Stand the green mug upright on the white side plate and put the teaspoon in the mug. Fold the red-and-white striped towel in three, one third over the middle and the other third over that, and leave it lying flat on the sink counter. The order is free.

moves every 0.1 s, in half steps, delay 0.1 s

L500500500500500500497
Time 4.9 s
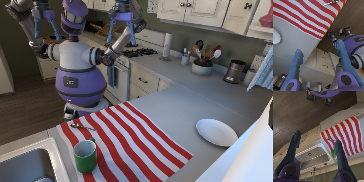C529 R392544450500600500599500486100e333517496 L486539431500600500401500514100e502521500

L498508496502496501500
L492522491503490502491
L484540484507480504500
L478554478509472508485e510518475
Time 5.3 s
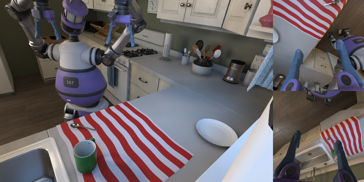C529 R392544450500600500599500486100e333517496 L484544429498600503400498506100e502522499

L474562473509468508500e514524469
L475564472509466508484e511522469
L472564472511466509500e509520468
L472564472511466509494e513528466
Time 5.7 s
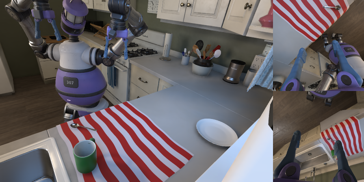C529 R392544450500600500599500486100e333517496 L478558423491599509402493480078e505527491

L474564473511468509500e514530469
L474564473508468509494e510528471
L473564471509466508500e507526472
L472564472511466509493e510532467
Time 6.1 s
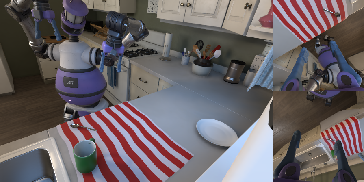C529 R392544450500600500599500486100e333517496 L472572417482597514411489455066e507533484

L472564472511466509500e511534469
L475564472509468508494e507532472
L475562472509468508500e509536473
L472562472508466509494e512542472
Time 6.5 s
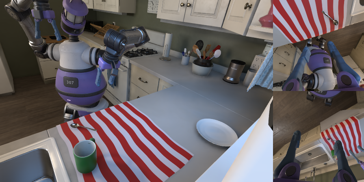C529 R392544450500600500599500486100e333516496 L465588410471594516428489431049e508540477

L475564472510466510500
L475564472511466509494
L473564471509466508500
L472564472509468508493
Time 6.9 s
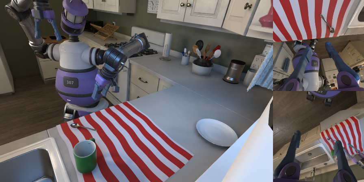C529 R392544450500600500599500486100e333517496 L459602404461591514449492414036e508547472

L473564471509468508500
L473562471509466508494
L473562471509466508500
L475562472509466508497e500538477
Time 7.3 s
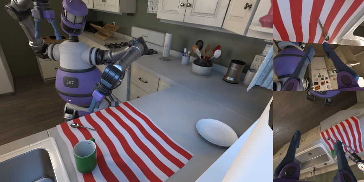C529 R392544450500600500599500486100e333517496 L454615398453588511470496405028e506552466

L477556475509472508500e504540481
L485542482506478506500
L491522488502486504500
L496508495
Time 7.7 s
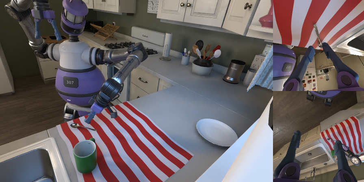C529 R392544450500600500599500486100e333516496 L450624394448585507487501401025e506558463

hold
hold
L495510501500502500500
L488524500
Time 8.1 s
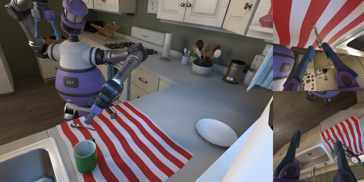C529 R392544450500600500599500486100e333516496 L449626394448585508486500401025e506558462

L479542500500504500500
L474552501500506500500
L474548501500506500500
L478538501
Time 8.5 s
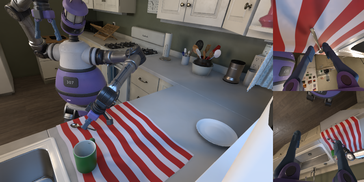C529 R392544450500600500599500486100e333516496 L445635394448585510483501401025e503562458

L486526501
L492516502
L496518502
hold
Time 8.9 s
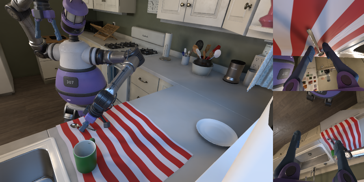C529 R392544450500600500599500486100e333516496 L443637394448585509483500401025e502563457

hold
L499508502500500500495
L499502502500500500490
L499500502502500501490
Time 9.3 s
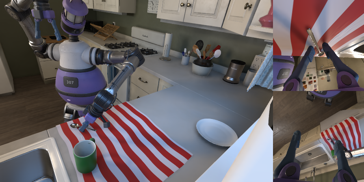C529 R392545450500600500599500486100e333517496 L443637394448585509483500401015e502563457

L499500502500500500493
L499502502500500500493
L500502500500500500494
hold
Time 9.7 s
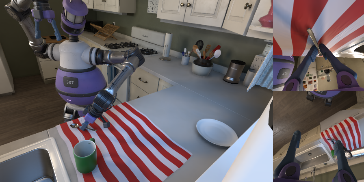C529 R392544450500600500599500486100e333516496 L442637394448585509483500401005e502563457

hold
hold
L500478500
L501452498500502500500
L502424492495508497500
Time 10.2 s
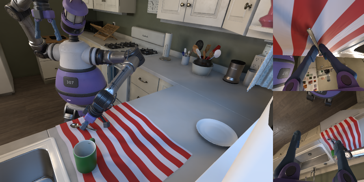C529 R392544449500600500599500486100e333516496 L442634394448585509483500402005e502561458

L505410484488514493500
L508422474483520490500
L512446468479524488500e484490495
L511462465478526487500e484498491
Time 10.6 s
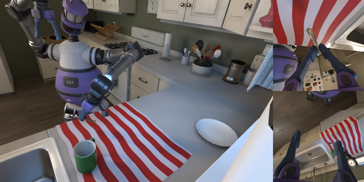C529 R392544450500600500599500486100e333517496 L444617390454589506470492405005e499555459

L513472466476526486500e483494490
L510474467476526486500
L510474467476526486500
L511474465476526486500
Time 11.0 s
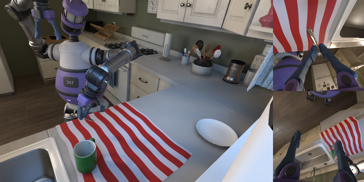C529 R392544450500600500599500486100e333517496 L447610382464593498451480415005e495553457

L511474465476528486500
L513474466478526487500
L511476465478526487500
L511478465476526486500
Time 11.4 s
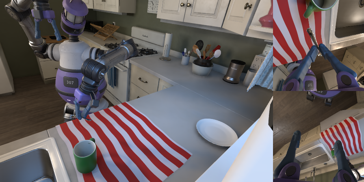C529 R392544450500600500599500486100e333517496 L450604373473595487430471434005e491551456

L511480465476526486500
L511480465476526486500
L511482465476526486500
L510482467478526487500
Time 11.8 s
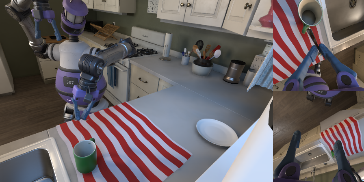C529 R392544450500600500599500486100e333517496 L452600366480594474416470456005e490550456

L511484465478526487500
L511488465476526486500
L509490464476526486500
L508492466478526487500
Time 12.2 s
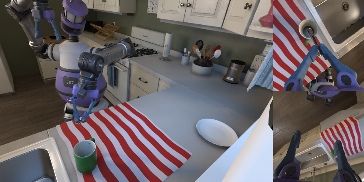C529 R392544450500600500599500486100e333517496 L454597358483591461406473479005e489551455

L510494467476526486500
L511494465476526486500
L509494464478526487500
L509494464478526487500
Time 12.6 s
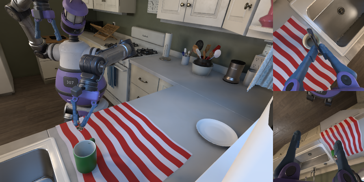C529 R392544450500600500599500486100e333517496 L457595350483585449402482503005e490553454

L510496467476526486500
L510494467475526488500
L509496468477526489500
L509496473481522489500
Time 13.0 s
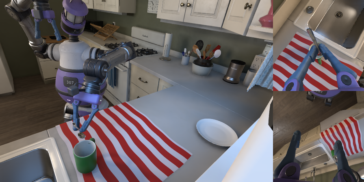C529 R392544450500600500599500486100e333517496 L459594343480576439403495525005e491556454

L505496480486514492500
L502498489493506496500
hold
hold
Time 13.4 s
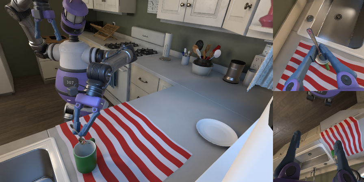C529 R392544450500600500599500486100e333517496 L459594340479573435405500532005e491558453

hold
L499516502
L499534502
L500550500
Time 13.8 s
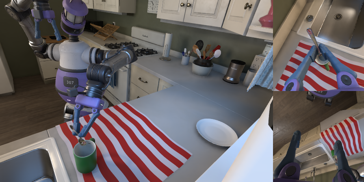C529 R392544450500600500599500486100e333517496 L459597340479573435405500531005e492559453

L498560499
L500564500e504514498
L499562502e499506497
L499550502e497502498
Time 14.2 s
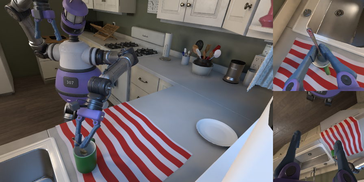C529 R392544450500600500599500486100e333517496 L459612340479573435405500531005e493562452

L500540500e493500496
L500526500e495500497
L500516500500500500507e497500498
L500508500e498502499
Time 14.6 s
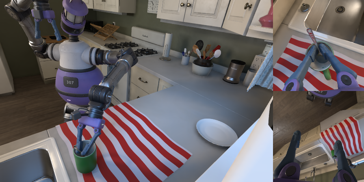C529 R392544450500600500599500486100e333516496 L459617340479573435405500531005e492562452

Le498500499
hold
hold
hold
L503484511
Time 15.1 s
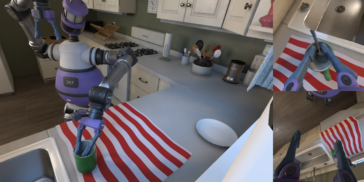C529 R392544450500600500599500486100e333517496 L459618340479573435405500531013e492562452

L508466523500500500510
L511450537496496500500
L510448543493490500533
L506470538487484502500
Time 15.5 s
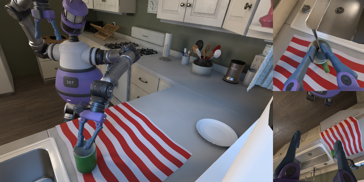C529 R392544450500600500599500486100e333517496 L461609346480572433404501529019e497553459

L500498528483480502538
L497510521485482503500e469444517
L499510518486482504500e473462510
L499512518486482504522e489484507
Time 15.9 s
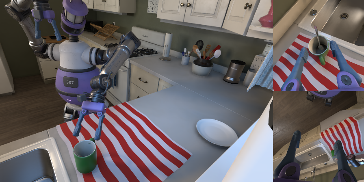C529 R392544450500600500599500486100e333516496 L461608352489563423401502516067e493541463

L496514519486482504500e519512504
L496512519484480504518e543536502
L499506513485484503500e538538499
L499504509487488502500e522526499
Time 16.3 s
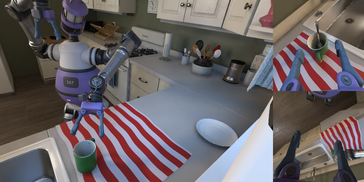C529 R392544450500600500599500486100e333517496 L460611356499554416400501502100e499546464

L499500506e510512499
L498500503497498501500
hold
hold
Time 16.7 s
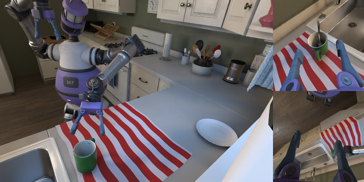C529 R392544450500600500599500486100e333517496 L460611357502550413400500498100e500548464

L501508487
L502516473
L500528456
L501534443
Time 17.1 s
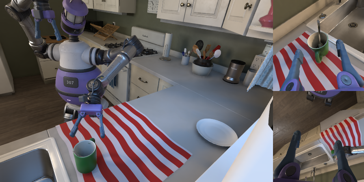C529 R392544450500600500599500486100e333517496 L460614353502550413400500498100e497551460

L499534446
L499526458
L501516470e489528482
L501510482e502526489
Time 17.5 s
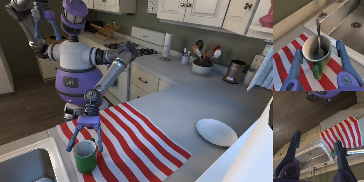C529 R392544450500600500599500486100e333517496 L460620342502550413400500498100e492557454

L502506492
hold
hold
L500500500500500500470
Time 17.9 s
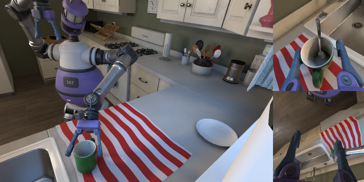C529 R392544450500600500599500486100e333517496 L461621341502550413400500498100e492559453

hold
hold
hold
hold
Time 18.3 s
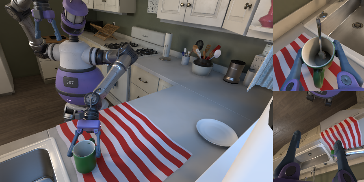C529 R392544450500600500599500486100e333517496 L461621341502550413400500498084e492559453

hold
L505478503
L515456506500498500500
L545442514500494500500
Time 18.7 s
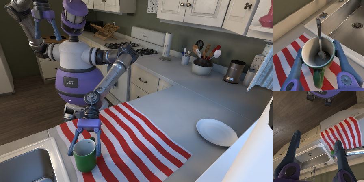C529 R392545449500600500599500486100e333517496 L462617341502550413400500497085e493556455

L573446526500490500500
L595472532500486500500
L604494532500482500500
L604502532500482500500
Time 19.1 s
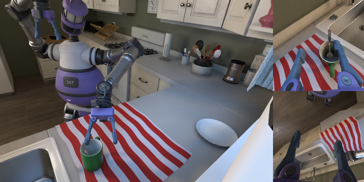C529 R392544450500600500599500486100e333517496 L481610348511550414401500487085e504552464

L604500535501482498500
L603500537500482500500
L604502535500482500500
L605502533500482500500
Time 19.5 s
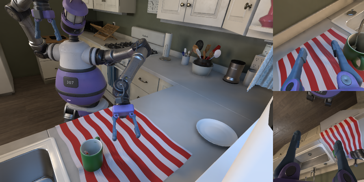C529 R392544450500600500599500486100e333517496 L504610356522550416403500474070e515554473

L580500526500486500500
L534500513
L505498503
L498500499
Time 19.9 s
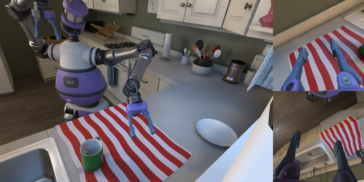C529 R392544450500600500599500486100e333517496 L515610359527550418405500468070e519556478

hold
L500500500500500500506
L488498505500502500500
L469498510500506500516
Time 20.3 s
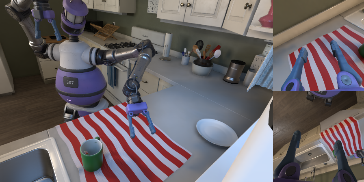C529 R392544450500600500599500486100e333517496 L514610360527550418405500469076e519556478

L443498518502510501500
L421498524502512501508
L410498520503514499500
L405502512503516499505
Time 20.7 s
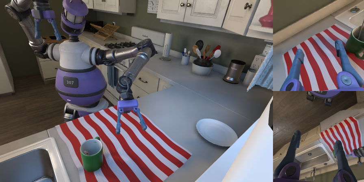C529 R392544450500600500599500486100e333517496 L498609364520551416403500477095e518554479

L406508503502516501500
L406510494502514501500
L409510486502514501500
L410510480502514501500
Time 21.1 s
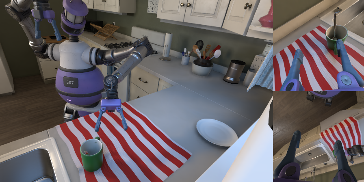C529 R392544450500600500599500486100e333517496 L477611363510552415401500488100e512551472

L428510481502510501500
L451508485502508501500
L474504492
L492500498
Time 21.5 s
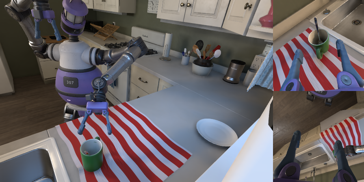C529 R392544450500600500599500486100e333517496 L465613360505553415400500494100e505551466

hold
hold
L501508487
L502518469
L502528448
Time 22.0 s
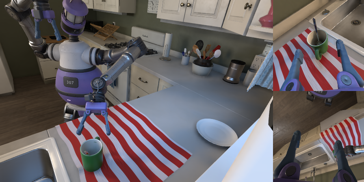C529 R392544450500600500599500486100e333517496 L466614358505553415400500494100e503552464

L500536436
L500536440
L502528453
L503518467
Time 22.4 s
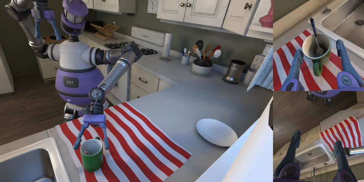C529 R392544450500600500599500486100e333517496 L466621345505553415400500494100e495558455

L500512479
hold
hold
hold
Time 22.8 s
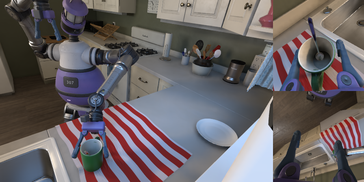C529 R392544450500600500599500486100e333517496 L466624341505553415400500494100e493559453

L500500500500500500460
hold
hold
L500500500
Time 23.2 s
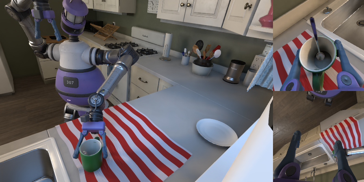C529 R392544450500600500599500486100e333517496 L466624341505553415400500494089e493559453

hold
hold
L504484500
L514466504
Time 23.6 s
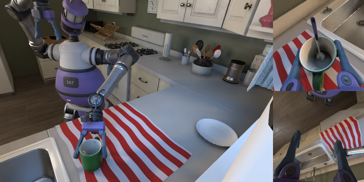C529 R392545449500600500599500486100e333517496 L467623341505553415400500494088e493559454

L537452512500496500500
L560448523500490500500
L582466529500486500500
L596488535500484500500
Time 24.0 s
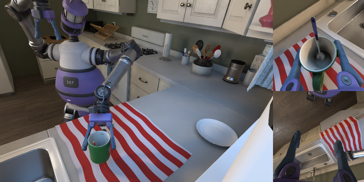C529 R392544450500600500599500486100e333517496 L479614346510553416401500488088e500553461

L602498536500484500500
L601498533500484500500
L600498535500482500500e541502537
L600498535500482500500
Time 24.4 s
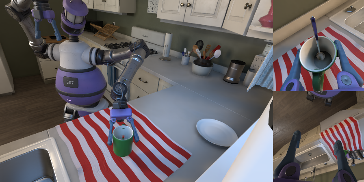C529 R392544450500600500599500486100e333517496 L501614353520553418403500476088e511554470

L602498536501482498500
L603498537501482498500
L602498536500482500500
L602498536500484500500
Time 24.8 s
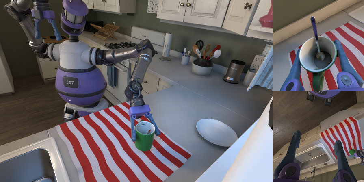C529 R392544450500600500599500486100e333517496 L527614362532553422408500462088e520557479

L602498536500484500500
L602498536500482500500
L600498535500482500500
L599498537500482500500
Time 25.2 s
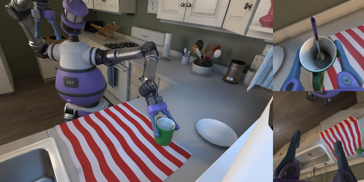C529 R392544450500600500599500486100e333517496 L547614369541553426413500452088e526561487

L601498538501482498500
L602496536501482498500
L600496535500482500500
L599498537500482500500e507510511
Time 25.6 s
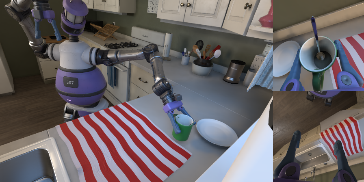C529 R392544450500600500599500486100e333517496 L569614377550553432420500440088e530565492

L601498538500484500500e505508507
L599496537500484500500
L601496538500482500500
L601498538501482498500
